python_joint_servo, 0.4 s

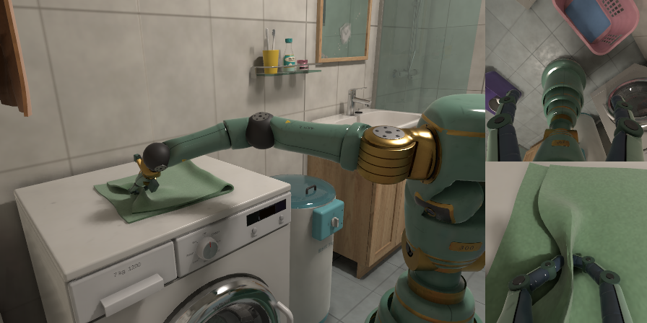R joints 86 124 -101 54 -117 60 -17, -100 -741 865, -48 -53 -70, -77 64 5, 2, tips 0 -6 94, 0 7 95. L joints 101 18 -66 104 -82 113 -1, 358 -3 956, 0 0 -100, 0 -100 0, 83, tips 0 50 96, 0 -49 97. Torso joints 246. Camera 711 -394 1204, -95 -8 -30, -7 100 -3
right.servo_j([1.500, 2.163, -1.757, 0.943, -2.034, 1.040, -0.291])
right.gripper.move(0.002)
right.move_thumb(0.000, -0.006, 0.094)
right.move_index(0.000, 0.007, 0.095)
left.servo_j([1.757, 0.308, -1.158, 1.821, -1.428, 1.971, -0.022])
left.gripper.move(0.083)
left.move_thumb(0.000, 0.050, 0.096)
left.move_index(0.000, -0.049, 0.097)
torso.move(0.246)

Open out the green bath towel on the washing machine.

right.servo_j([1.496, 2.142, -1.750, 0.935, -2.026, 1.043, -0.298])
right.gripper.move(0.000)
right.move_thumb(0.000, 0.016, 0.077)
right.move_index(0.000, -0.025, 0.067)
left.servo_j([1.758, 0.307, -1.158, 1.819, -1.428, 1.972, -0.023])
